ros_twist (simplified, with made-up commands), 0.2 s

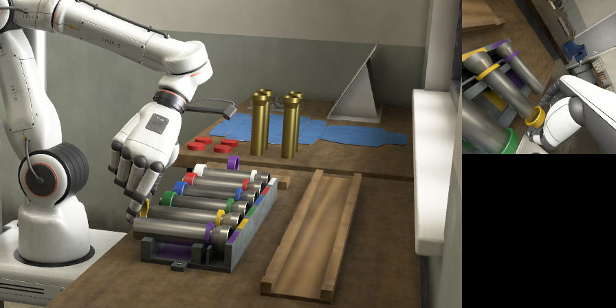R 288 -111 55, -30 9 -95, 2 -99 -10, 30, tips 21 32 177, 21 101 178, 9 64 89, -14 61 80, -31 59 72. Camera 750 -1450 495, -20 95 -23, 97 22 5

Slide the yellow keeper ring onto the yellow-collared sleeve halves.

twist: {linear: {x: 0.007, y: 0.000, z: -0.011}, angular: {x: 0.00, y: 0.00, z: 0.00}}
gripper: {position: 0.015}
thumb: {thumb_x: 0.000, thumb_y: 0.000, thumb_z: 0.000}
index: {index_x: 0.000, index_y: 0.000, index_z: 0.000}
middle: {middle_x: 0.000, middle_y: 0.000, middle_z: 0.000}
ring: {ring_x: 0.000, ring_y: 0.000, ring_z: 0.000}
little: {little_x: 0.000, little_y: 0.000, little_z: 0.000}
